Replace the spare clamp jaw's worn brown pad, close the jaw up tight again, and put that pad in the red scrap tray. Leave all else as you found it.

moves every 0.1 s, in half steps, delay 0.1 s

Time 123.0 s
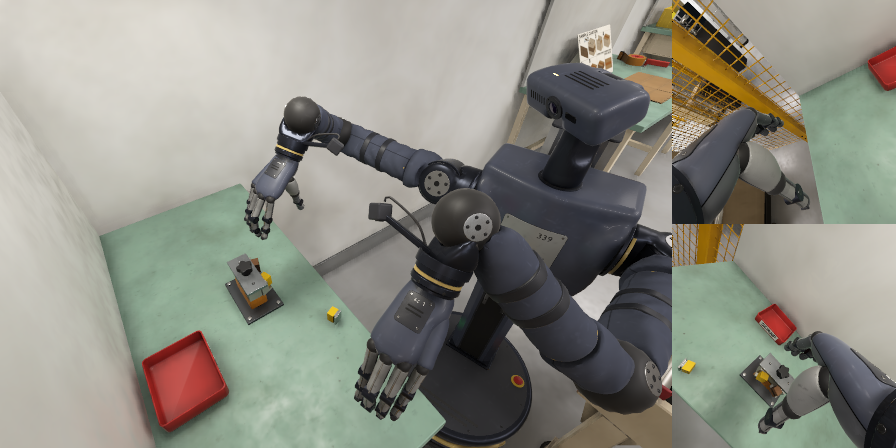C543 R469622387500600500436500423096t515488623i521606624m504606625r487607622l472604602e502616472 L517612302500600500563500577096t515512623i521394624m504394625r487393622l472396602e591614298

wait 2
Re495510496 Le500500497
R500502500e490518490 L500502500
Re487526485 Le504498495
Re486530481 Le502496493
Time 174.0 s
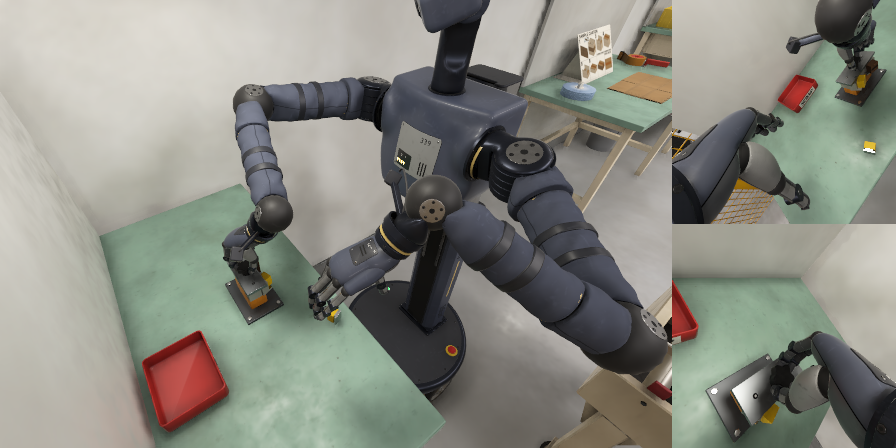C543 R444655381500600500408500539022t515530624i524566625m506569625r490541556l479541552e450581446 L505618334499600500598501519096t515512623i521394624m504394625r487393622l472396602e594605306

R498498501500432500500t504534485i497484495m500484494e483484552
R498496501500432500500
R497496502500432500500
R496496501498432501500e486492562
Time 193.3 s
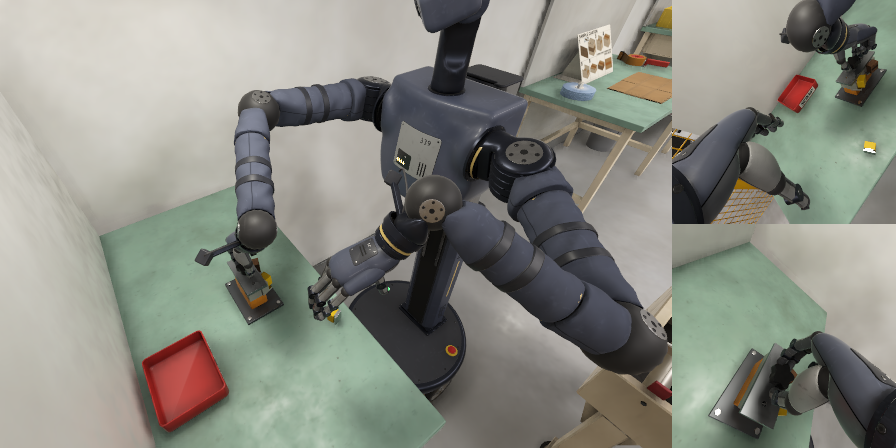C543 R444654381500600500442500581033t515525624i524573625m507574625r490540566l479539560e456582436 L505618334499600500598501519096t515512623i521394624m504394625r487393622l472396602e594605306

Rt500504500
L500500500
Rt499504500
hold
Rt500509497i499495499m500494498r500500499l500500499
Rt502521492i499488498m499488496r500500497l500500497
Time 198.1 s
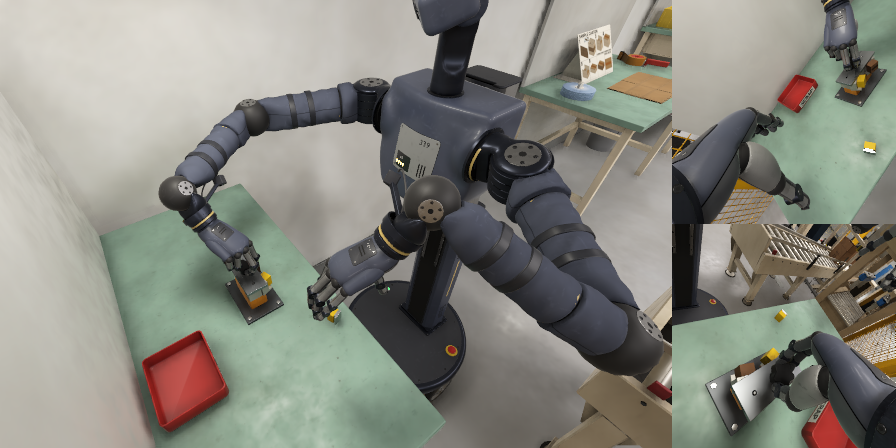C543 R442654382500600499593500463019t515534623i524568625m505568625r490543556l478542551e444598462 L504618334500600500598500519096t515512623i521394624m504394625r487393622l472396602e594606306

hold
hold
R509492496t503529487
Rt501515495i498493498m501494498 L504500499
R509492496500500500500t500499500i500501500m500501500
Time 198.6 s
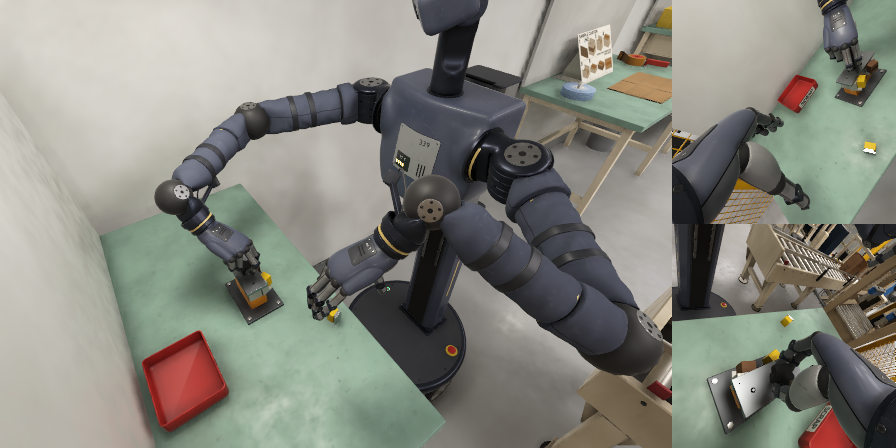C543 R442654382500600500595500469019t515534623i524568625m505568625r490543556l478542551e445598458 L504618334500600500598500519096t515512623i521394624m504394625r487393622l472396602e593606306

Rt500499500i500502500m500502500
Rt500498499i500503500m500503500
R506494498t500498499i499505500m500504500
Rt499489500i499509500m501510500r500498502l501498502
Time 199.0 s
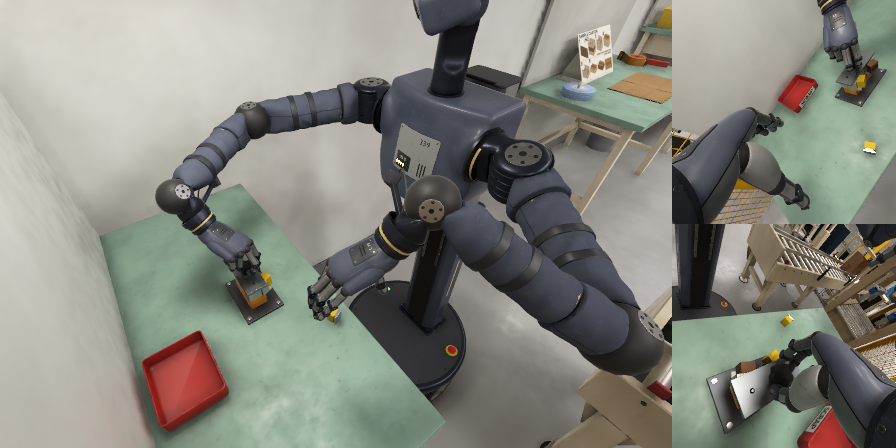C543 R443654382499600499595501469024t516531624i525569625m505569625r490543556l478542551e445598458 L504618334500600500598500519096t515512623i521394624m504394625r487393622l472396602e594606306

Rt499481500i499516500m501514500r500499504l500499503 L500500500
Rt499480500i499511500m501509500r501497504l500499504
Rt500490500i500503500m501503500r500499506l500499503
Rt500499500i500497500r500499503l501498504
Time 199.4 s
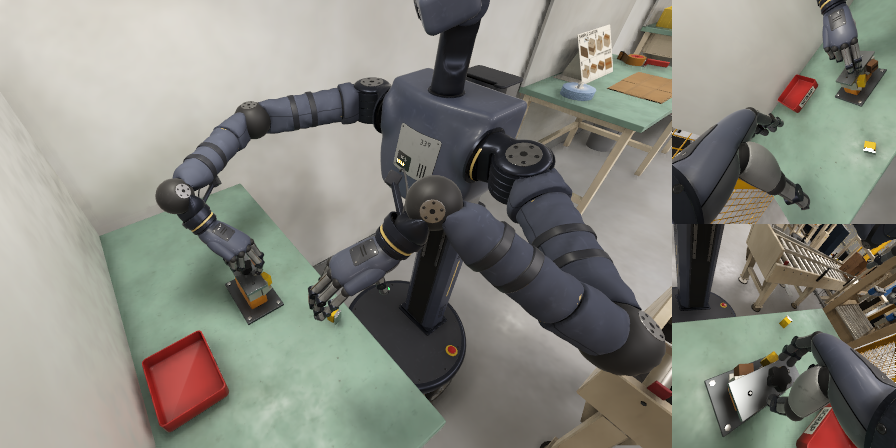C543 R443653381500600499595500469056t515513624i524585625m506583625r490541559l478541554e445598458 L505618334499600500598501519096t515512623i521394624m504394625r487393622l472396602e594606306

Rr500500503
Rr500500502l501499503
Rr500500502
Rr500500502l500500502
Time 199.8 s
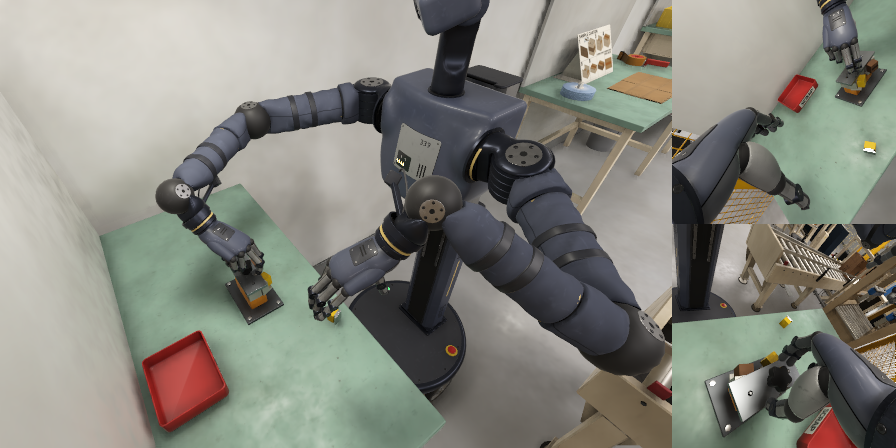C543 R444653381500600500595500469055t515511624i524582625m507582625r490540564l479539558e445598458 L505618334499600500598501519096t515512623i521394624m504394625r487393622l472396602e594606306

Rr500500502
Rl500500501
hold
hold
R500500500
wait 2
R503504498
R506508498500508500500
R504506499500542500500
